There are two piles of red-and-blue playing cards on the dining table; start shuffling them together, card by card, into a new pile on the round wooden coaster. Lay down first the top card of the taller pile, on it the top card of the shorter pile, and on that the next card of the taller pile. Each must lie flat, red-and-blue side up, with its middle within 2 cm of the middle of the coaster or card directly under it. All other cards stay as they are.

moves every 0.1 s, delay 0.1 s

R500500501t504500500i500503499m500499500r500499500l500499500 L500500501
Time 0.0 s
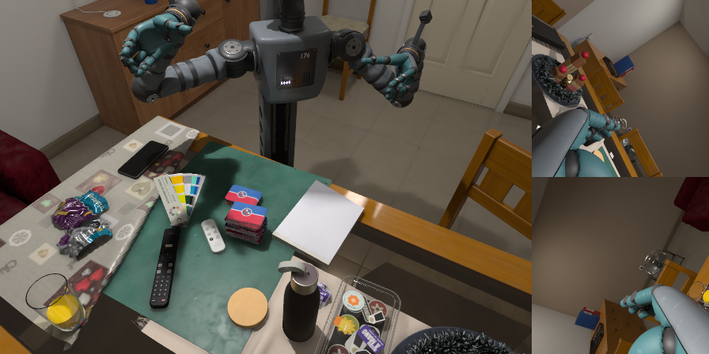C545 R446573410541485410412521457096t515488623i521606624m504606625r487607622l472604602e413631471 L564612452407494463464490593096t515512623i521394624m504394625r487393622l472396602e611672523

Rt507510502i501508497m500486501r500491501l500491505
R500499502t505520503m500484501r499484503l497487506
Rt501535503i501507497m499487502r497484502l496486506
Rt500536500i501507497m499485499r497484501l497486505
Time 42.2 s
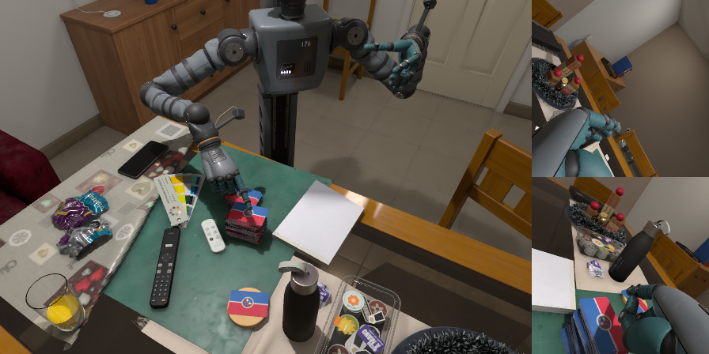C545 R474673411518597483546476414000t528584588i523624615m506533578r491533568l481534562e409643490 L564603452407494463464490593096t515512623i521394624m504394625r487393622l472396602e612663523

R492508534499490501500m500502496e502522535
R489511542499488502500m500502497e508532546
R488514546498487503500m500501498e510525550
R489517543498487503500
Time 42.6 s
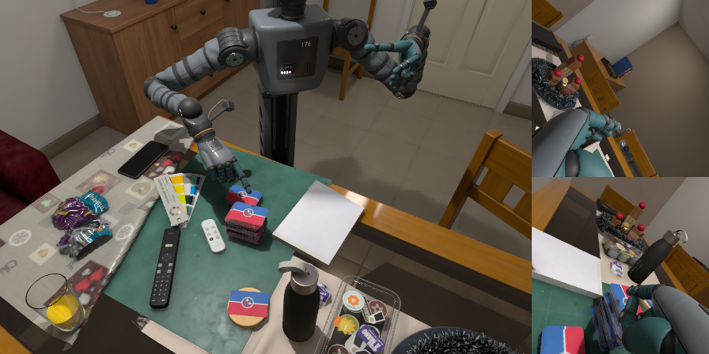C545 R470677427518597483560475424000t528584587i523624615m506535573r491533568l481534562e411654510 L564603451407494463464490593096t515512623i521394624m504394625r487393622l472396602e611663523

R491516531499490503500
R496509515
R499502504500498500500
R500500500
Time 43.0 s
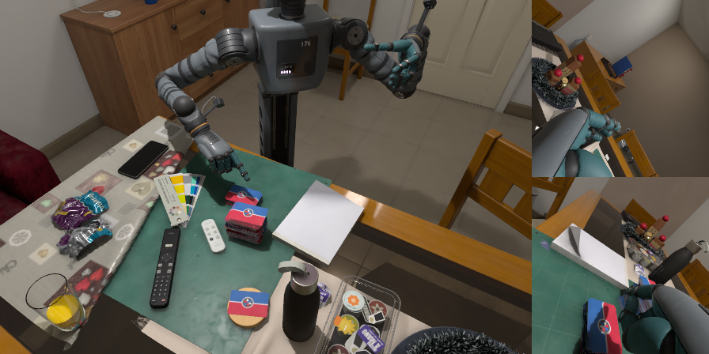C545 R467682438517597483569476432000t528584587i523624615m506535572r491533568l481534562e413655519 L564603452407494463464490593096t515512623i521394624m504394625r487393622l472396602e611663523

hold
R500506501
R500518502
R500526502
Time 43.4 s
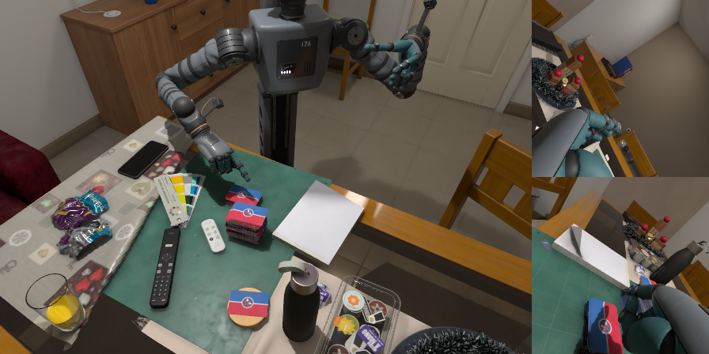C545 R467686438517597483569476432000t528584587i523624615m506535572r491533568l481534562e414656520 L564603452407494463463490593096t515512623i521394624m504394625r487393622l472396602e612663523

R500524501
R500519501
R500515501
R500511501
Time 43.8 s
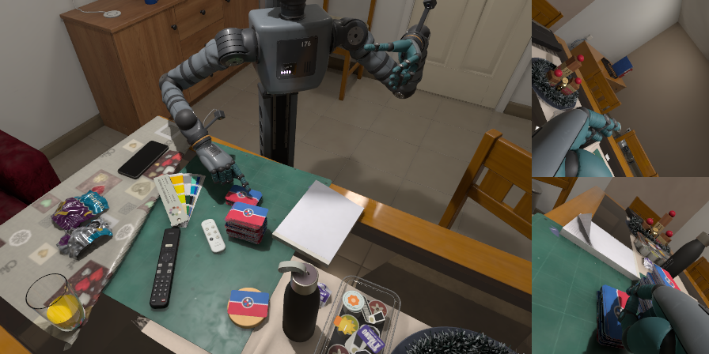C545 R467695438517597483569476432000t528584588i523624615m506535572r491533568l481534562e416658522 L564603452407494463463490593096t515512623i521394624m504394625r487393622l472396602e612663523

R500506501
R500503501
hold
hold
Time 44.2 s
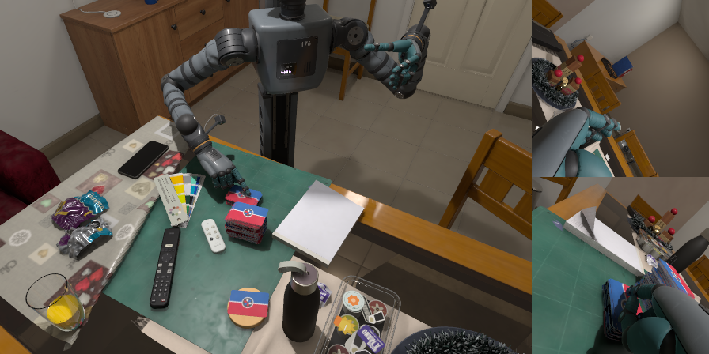C545 R467697438517597483569476432000t528584588i523624615m506535572r491533568l481534562e416659522 L564603452407494463463490593096t515512623i521394624m504394625r487393622l472396602e612663523

hold
R500501501
hold
R500501500
R500501500
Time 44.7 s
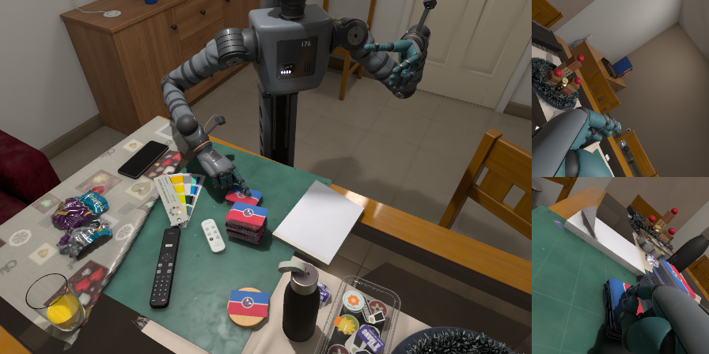C545 R467698438517597483569476432000t528584588i523624615m506535572r491533568l481534562e416659522 L564603452407494463463490593096t515512623i521394624m504394625r487393622l472396602e612663523

hold
hold
R500500501
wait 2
R500500501
hold
R500501501
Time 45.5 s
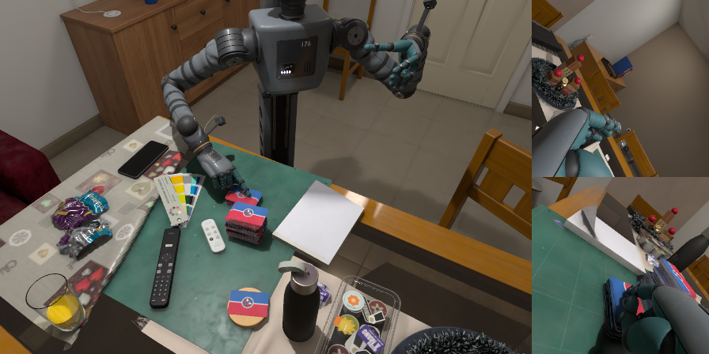C545 R467698438517597483569476432000t528584587i523624615m506535572r491533568l481534562e416659522 L564603452407494463463490593096t515512623i521394624m504394625r487393622l472396602e612663523

hold
hold
hold
R498500501
R495500502
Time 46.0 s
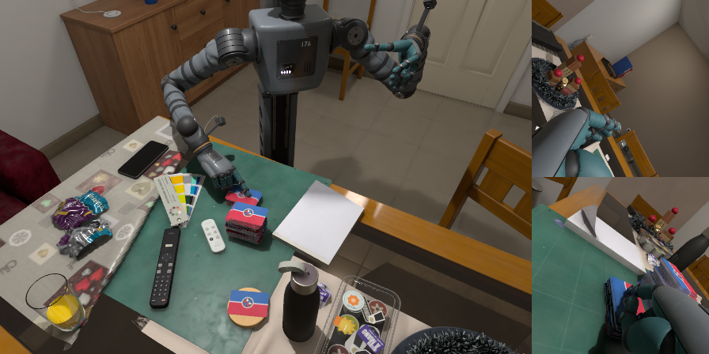C545 R467699438517597483569476432000t528584588i523624615m506535572r491533568l481534562e416659522 L564603452407494463463490593096t515512623i521394624m504394625r487393622l472396602e612663523

R494500502
R495499502
R497499501i501501499
Ri501500500
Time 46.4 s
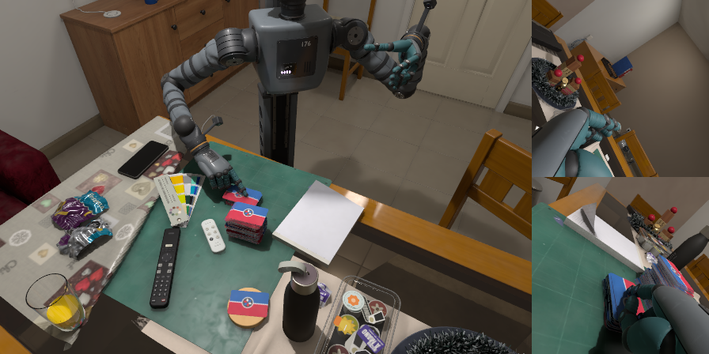C545 R465698438517597483569476432000t528584588i523624615m506535572r491533568l481534562e416658523 L564603452407494463463490593096t515512623i521394624m504394625r487393622l472396602e611663523

hold
Ri500505497
Ri499506496
R497500502i499503498
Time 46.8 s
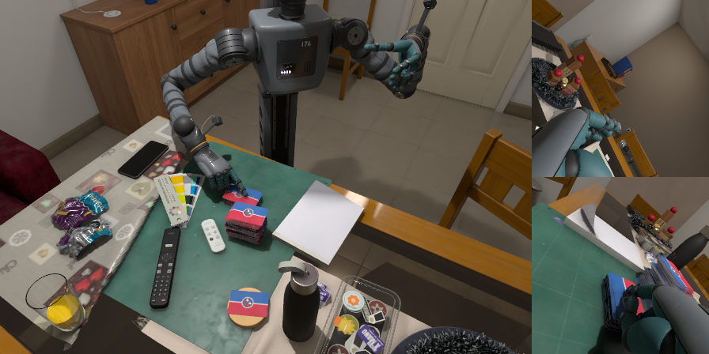C545 R465698438517597483569476432000t528584588i523627613m506535572r491533568l481534562e416658523 L564603452407494463463490593096t515512623i521394624m504394625r487393622l472396602e612663523

R495500502i500498501
R494500502i500496503
R495499502
R497499501
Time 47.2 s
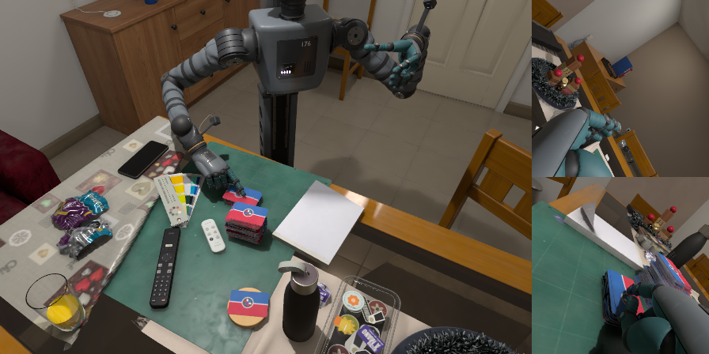C545 R463698439517597483569476432000t528584588i523625615m506535572r491533568l481534562e416658524 L564603452407494463463490593096t515512623i521394624m504394625r487393622l472396602e612663523

hold
hold
hold
R500500501
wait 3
R500500501
hold
hold
R500501501
hold
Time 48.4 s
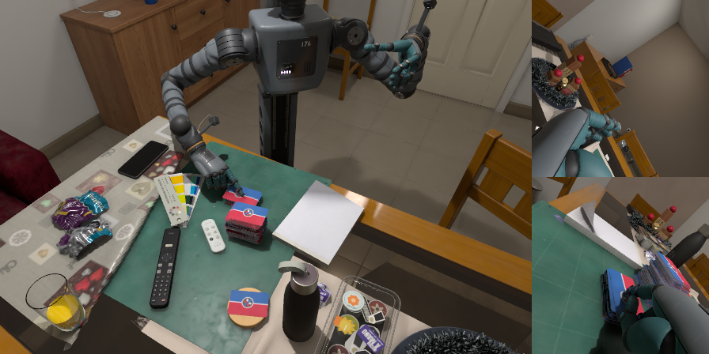C545 R462699439517597483569476432000t528584588i523624615m506535572r491533568l481534562e416658524 L564603452407494463463490593096t515512623i521394624m504394625r487393622l472396602e612663523

hold
Ri501502499
Ri501504497
Ri501505496
Ri501503498
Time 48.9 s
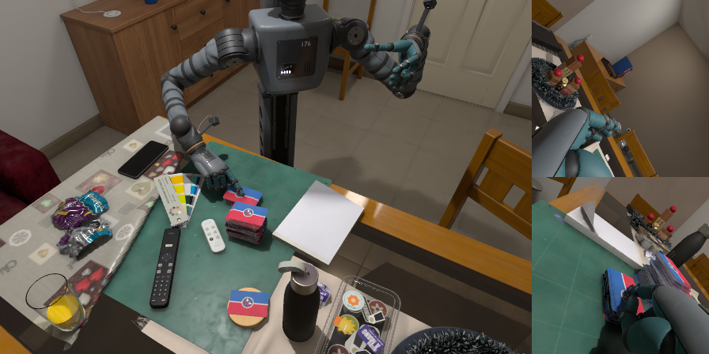C545 R462699439517597483569476432000t528584587i524626613m506535572r491533568l481534562e416658524 L564603452407494463463490593096t515512623i521394624m504394625r487393622l472396602e612663523

Ri499500500
R498499501i499498501
R495499501i499497502
R494500502
R494500502
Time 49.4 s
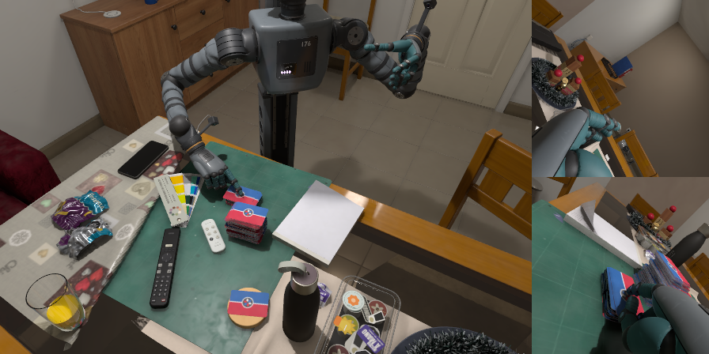C545 R461699439517597483569476432000t528584588i523625614m506535572r491533568l481534562e416657525 L564603452407494463463490593096t515512623i521394624m504394625r487393622l472396602e612663523

hold
Ri501499501
Ri501498501
Ri501497502
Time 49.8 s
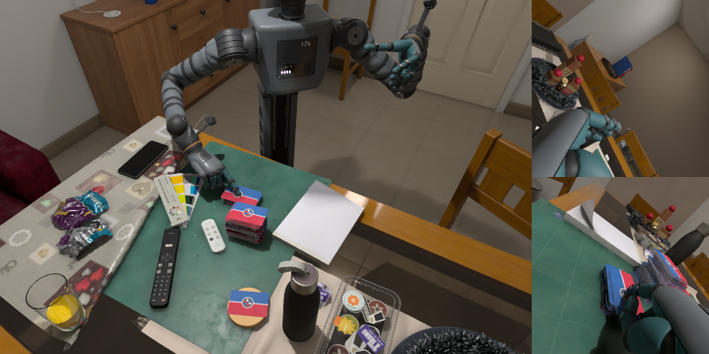C545 R460699439517597483569476432000t528584588i524624615m506535572r491533568l481534562e416657525 L564603452407494463463490593096t515512623i521394624m504394625r487393622l472396602e612663523

Ri500501499
Ri500506496
hold
Ri499506496
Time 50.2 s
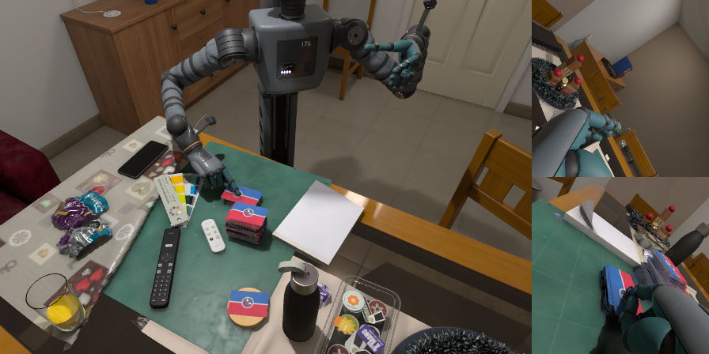C545 R460699439518597483569475432000t528584588i524626614m506535572r491533568l481534562e416657525 L564603452407494463463490593096t515512623i521394624m504394625r487393622l472396602e612663523

Ri499499501
Ri500496503
hold
R499499501
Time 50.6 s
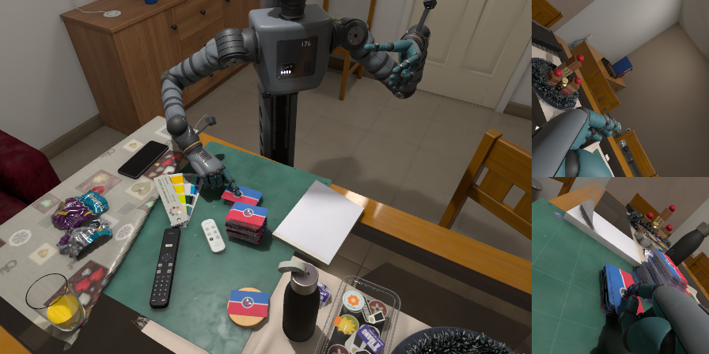C545 R460699439517597483569476432000t528584587i523625614m506535572r491533568l481534562e416657525 L564603452407494463463490593096t515512623i521394624m504394625r487393622l472396602e612663523

R496499502
R494500502
R494500502
R496500502
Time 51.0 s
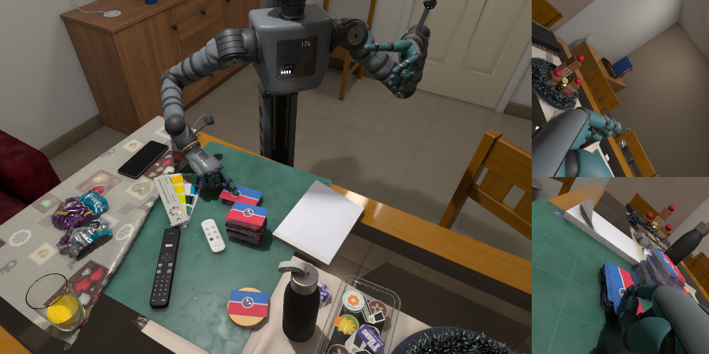C545 R458699440517597483569476432000t528584588i523625615m506535572r491533568l481534562e416657526 L564603452407494463463490593096t515512623i521394624m504394625r487393622l472396602e612663523

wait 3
Ri500502499
R499500501i500504497
R497500501
R495499501i500500499
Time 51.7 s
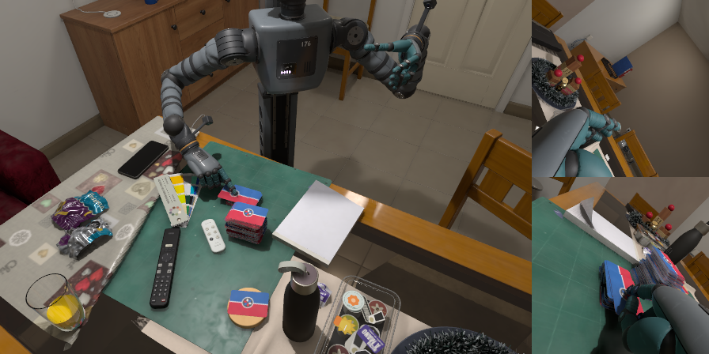C545 R457699440517597483569476432000t528584588i523626614m506535572r491533568l481534562e416657527 L564603452407494463463490593096t515512623i521394624m504394625r487393622l472396602e612663523

R495499502i500499501
R496500502
hold
hold
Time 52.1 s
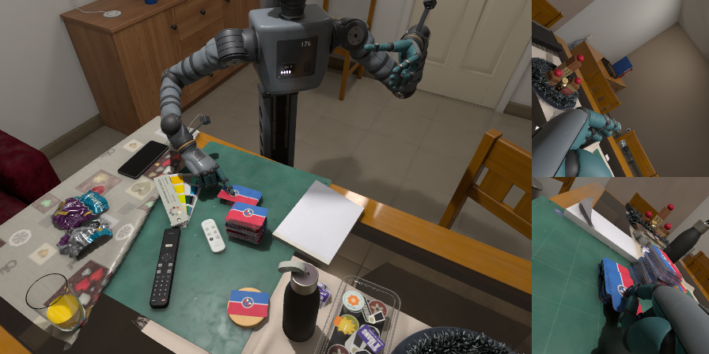C545 R455699440517597483569476432000t528584588i523625614m506535572r491533568l481534562e416657527 L564603452407494463463490593096t515512623i521394624m504394625r487393622l472396602e612663523

Ri500499501
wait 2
Ri500502499
Ri500505496
Ri500505496
Ri501500500
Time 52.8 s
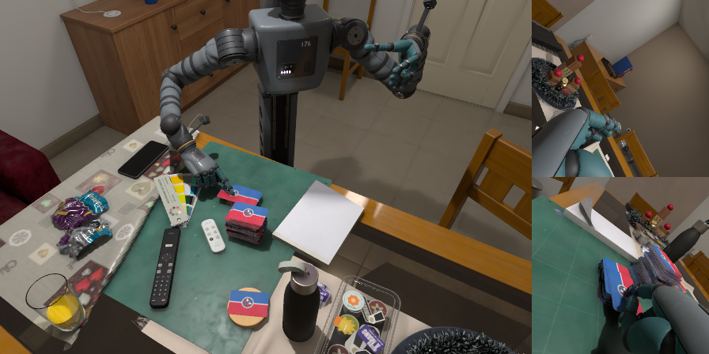C545 R455699440517597483569476432000t528584587i523627613m506535572r491533568l481534562e416657527 L564603452407494463463490593096t515512623i521394624m504394625r487393622l472396602e612663523

Ri500497503
hold
hold
hold
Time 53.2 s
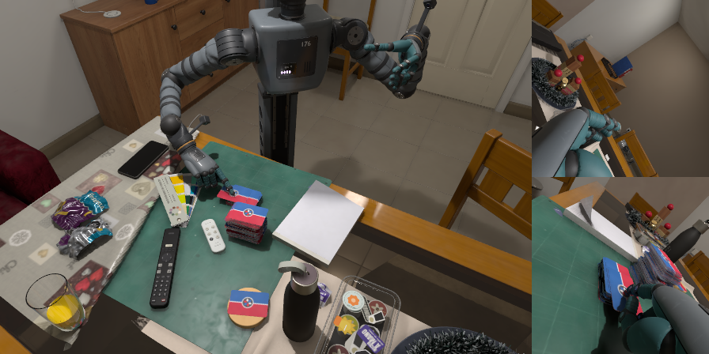C545 R455699440517597483569476432000t528584588i523624615m506535572r491533568l481534562e416657527 L564603452407494463463490593096t515512623i521394624m504394625r487393622l472396602e612663523

Ri500504497
R499500501i500506496
R497500501
R496500502i500502499
R495500502i500497502
